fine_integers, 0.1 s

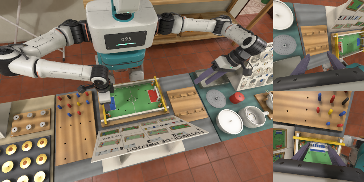R 363 -145 40, 0 0 -100, -100 0 0, 76. L 390 363 139, 0 -34 -94, 0 -94 34, 76. Base. Camera 672 -116 747, -43 18 -89, 23 97 8
36275,-14530,3965,22171,-22245,18,7593,39033,36324,13888,27973,36,58,7636,0,0,0

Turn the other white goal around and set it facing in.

36281,-14513,3709,22181,-22260,-30,6593,39039,36332,13872,27972,36,55,7636,-2,4,1
